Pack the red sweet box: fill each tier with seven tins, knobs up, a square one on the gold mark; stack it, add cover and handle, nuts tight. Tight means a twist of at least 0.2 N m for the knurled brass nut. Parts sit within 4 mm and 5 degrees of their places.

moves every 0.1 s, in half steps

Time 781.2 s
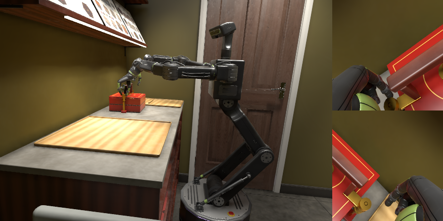C512 R438545663500600500400500491022t515521624i516573625m506543574r490540566l479539559e533499698 L430555596499600499600501496011t510471625i519434625m507456575r490458567l479459560e506513535

Lt499505500
Lt501504500i500496500
Lt503502500i497498500
Lt505501500i496499500
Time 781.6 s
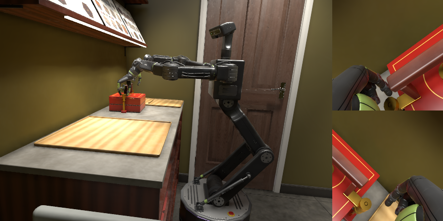C512 R438545663500600500400500491022t515521624i516573625m506543574r490540566l479539559e533499698 L430555596499600499600501496018t511475625i518429625m507456575r490458567l479459560e506513535

Lt504500500i496500500
Lt503496499i498504499
Lt502491499i500509499
Lt501487498i501513498
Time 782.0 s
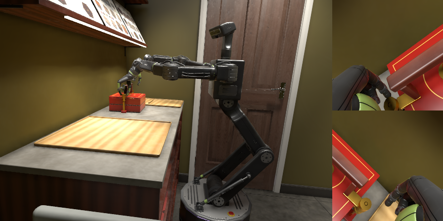C512 R438545663500600500400500491022t515521624i516573625m506543574r490540566l479539559e533499698 L430555596499600499600501496013t515472624i515433625m507456575r490458567l479459560e506513535

Lt498489498i501511498
hold
hold
hold
Li502510498
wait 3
Lt499490498
Lt502491498i501508498
Lt501497499i501503499
Lt500503500i500496500
Lt499505500i500495500
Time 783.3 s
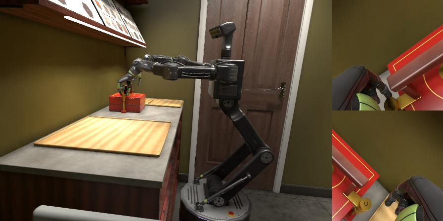C512 R438545663500600500400500491022t515521624i516573625m506543574r490540566l479539559e533499698 L430555596499600499600501496012t514472625i517433625m507456575r490458567l479459560e506513535

Lt500504500
Li499497500
Lt502501500
Li499499500
Lt500501500i500501500
Lt500501500i499501500m500501500r500501500l500501500
Lr500501499
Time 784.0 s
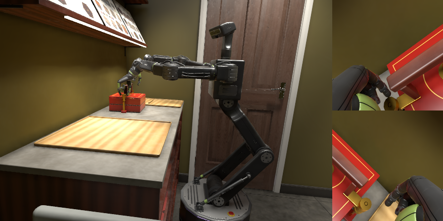C512 R438545663500600500400500491022t515521624i516573625m506543574r490540566l479539559e533499698 L430555596499600499600501496019t514476625i516429625m507456575r490458567l479459560e506513535

Lt501503500i500498500r500501499l500501500
Li500498500l500501500
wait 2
L502498498500498500500
L502498498500490500500e498492513
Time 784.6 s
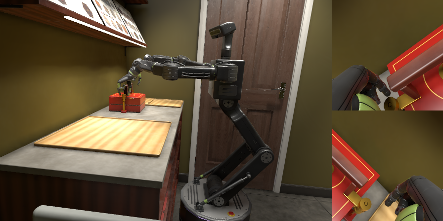C512 R438545663500600500400500491022t515521624i516573625m506543574r490540566l479539559e533499698 L430555596499600499600501496022t515479625i515428625m507457575r490459566l479461560e506513535

L504498499500480500500
L504498499500472500500
L504500499500468500500
L502498498500466500500
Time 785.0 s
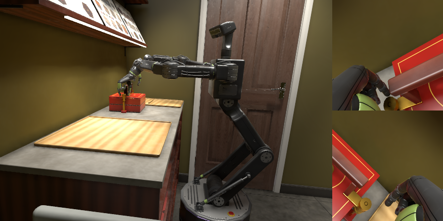C512 R438545663500600500400500491022t515521624i516573625m506543574r490540566l479539559e533498698 L430556596500600499599501515022t515479625i515428625m507457575r490459566l479461560e506511539

L502498498500466500500
L504498497500466500500
L504498499500468500500
L504498499500470500500
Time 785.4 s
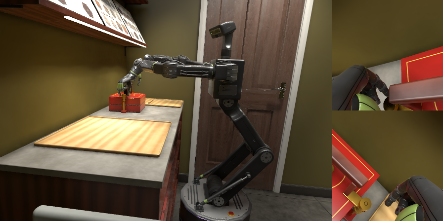C512 R438545663500600500400500491022t515521624i516573625m506543574r490540566l479539559e533498698 L429556596500600499592500539022t515479625i515428625m507457575r490459566l479461560e506511547

L504500497498472500500
L504500497498484500500
L502498498500494500500
hold
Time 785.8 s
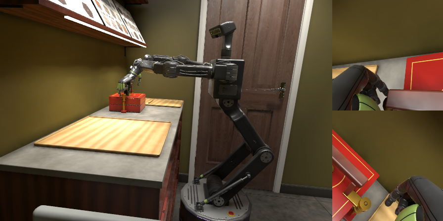C512 R438545664500600500400500491022t515521624i516573625m506543574r490540566l479539559e533498698 L429556596500600499586501551022t515479625i515428625m507457575r490459566l479461560e506511552

hold
Lt500494500i500505500
L504498497
Lt500494500i500505500
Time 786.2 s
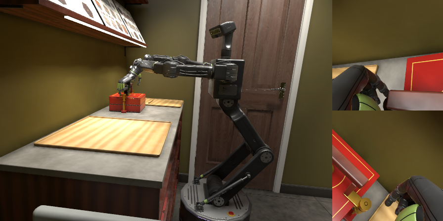C512 R438545663500600500400500491022t515521624i516573625m506543574r490540566l479539559e533498698 L429556595500600499586500551018t515476625i515430626m507457575r490459566l479461560e506511552

Lt500495500i500505500
Lt500495500i500505500
Lt500495500i500501500
Lt500498499i500504499
Lt500491497i501510497m500500498r500500498l500500498
Lt501486495i502517495m500500497r500500497
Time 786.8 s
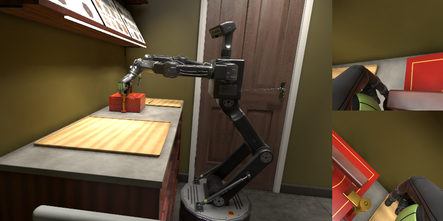C512 R438545663500600500400500491022t515521624i516573625m506543574r490540566l479539559e533498698 L429556595500600499586500551010t515470624i515434625m507457574r490459565l479461559e506511552

Lt502483495i503518494m500500497l501500497
Lm500500497r500500497l501499497
L504496497500506500500m500500497r500500497
L504496497500512500500m500500497l500500498
L504496497500516500500m500500497r500500497l500500498
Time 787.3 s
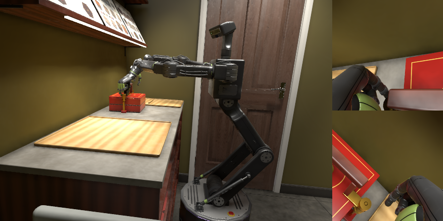C512 R438545663500600500400500491022t515521624i516573625m506543574r490540566l479539559e533498698 L429556595500600498587500549009t516470624i516435625m507457570r490459561l479460556e506511550

L504496497500518502500
L504496497502520502500t500484495m500500497r500499497l500499498
Re497502494 L504496497502522500500e498496480
L502498498500524500500m500500497r499499498l500499498
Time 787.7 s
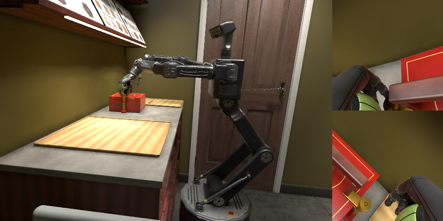C512 R438545663500600500400500491022t515521624i516573625m506543574r490540566l479539559e533498698 L429556595500600499593501536009t516470624i516435625m507456566r490459558l479460553e506511545

L504496497500526500500
L504496497500526500500
L502498498500528500500m500499498r500499499l500499499
L502496498502530500500
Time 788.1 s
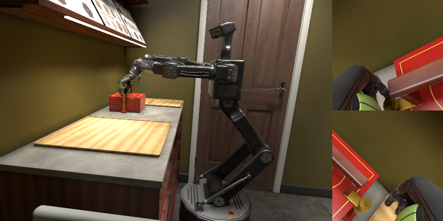C512 R438545663500600500400500491022t515521624i516573625m506543574r490540566l479539559e533498698 L430556596500600498599501515009t516470624i516435625m507456564r490458557l478459552e506512539

L502496498502530500500
L502498498500528500500
L502496498500528502500
L502496500500530502500
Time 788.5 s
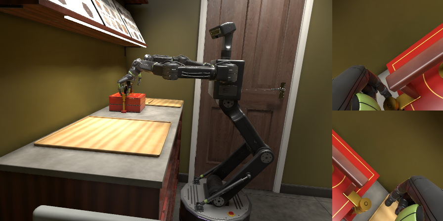C512 R438545663500600500400500491022t515521624i516573625m506543574r490540566l479539559e533498698 L430556596500600499600500496010t516470624i516436625m507455563r490458556l478458551e506513535

L502498498502530500500
L502498498502528500500
L504496499500526500500
L504496499500524500500
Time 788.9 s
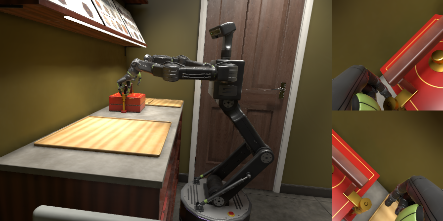C512 R438545663500600500400500491022t515521624i516573625m506543574r490540566l479539559e533498698 L430556596499600499597501474010t516470624i515436625m507455562r490458556l478458551e506514531

L502496500500522500500e503498495
Re495506497 L504496499500522500500
L504498499500520500500
L504498499502516500500
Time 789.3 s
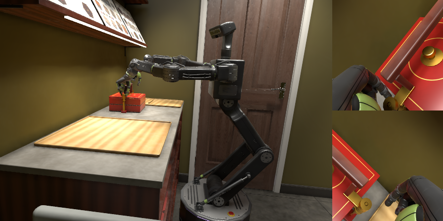C512 R438545663500600500400500491022t515521624i516573625m506543574r490540566l479539559e533499698 L430556596499600499590500457010t516470624i515436625m507455562r490458556l478458551e506515530

L504496499502514500500
L504496499500510502500
hold
L504496499500500500500
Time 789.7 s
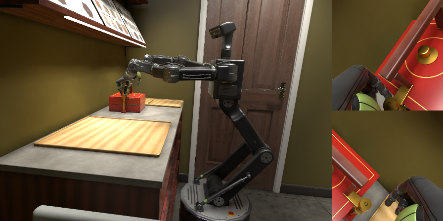C512 R438545663500600500400500491022t515521624i516573625m506543574r490540566l479539559e533499698 L430556596499600499587501451010t516470624i515436625m507455562r490458556l478458551e507515530

hold
Lt500487496i502513496r500499500
Lt500495499i501505499
Lt500501500i500499500r500501500
Lt500503500i500497500r500501500
L502498500t500505500i500496500
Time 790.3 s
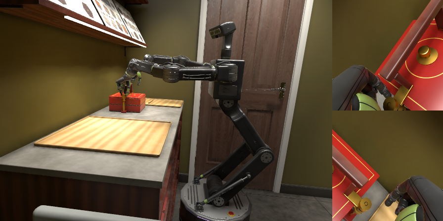C512 R438545663500600500400500491022t515521624i516573625m506543574r490540566l479539559e533499698 L430556596499600500587501451013t515472624i515433625m507455562r490458556l478458551e506515530

Lt500508500i500493500m500501505r500501502l500500502
Lt500506500i500496500m500501506r500501506l501502505
Lm499499507r500501506l500501503
Lm499500506l501502505
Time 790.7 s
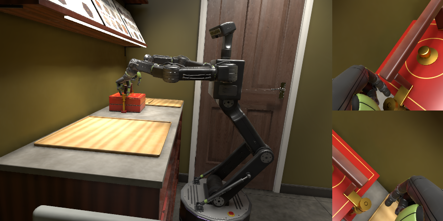C512 R438545663500600500400500491022t515521624i516573625m506543574r490540566l479539559e533499698 L430556596499600499587501451022t515479624i515428625m506456569r490459562l478459555e506515530

L504498497500492500500m500500505r500500502l500501504
L504498497500480500500m500500502r500500502
L504496497500474500500m500500502r500500502
L502496500500474500500r500500502l500500501
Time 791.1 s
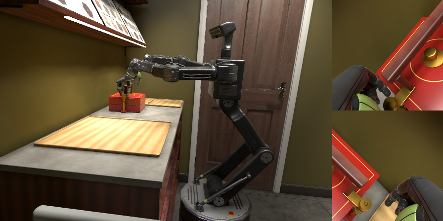C512 R438545663500600500400500491022t515521624i516573625m506543574r490540566l479539559e533499698 L430556596499600499593500464022t515479624i515428625m506456573r490459564l478461559e506515530

L502498500500472500500r500500502e498488513
L502498498500470500500m500500501
L504496497500468500500
L504496497500466500500
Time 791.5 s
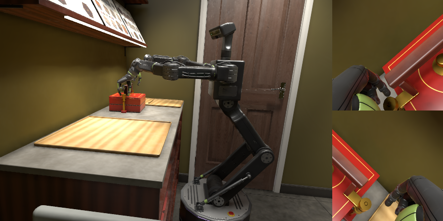C512 R438545663500600500400500491022t515521624i516573625m506543574r490540566l479539559e533499698 L430556596500600499599500486022t515479624i515428625m506457574r490459566l478461559e506513533

L502498498500466500500
L502498500498468500500
L502498500498468500500
L502498500500468500500
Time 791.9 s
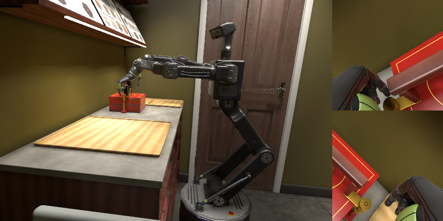C512 R438545663500600500400500491022t515521624i516573625m506543574r490540566l479539559e533499698 L430556596500600499600500508022t515479624i515428625m506457574r490459566l478461559e506512538

L503498495500468500500
L504498497500468500500
L502496498500470502500
L502496500500472500500
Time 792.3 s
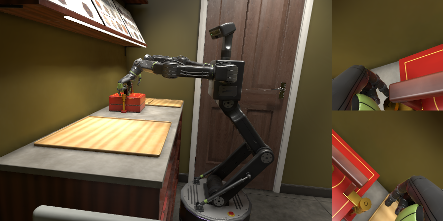C512 R438545663500600500400500491022t515521624i516573625m506543574r490540566l479539559e533499698 L429556595500600499594501534022t515479624i515428625m506457574r490459566l478461559e506511544

L504498497500474500500
L504498497500476500500
L504498497498486500500
hold
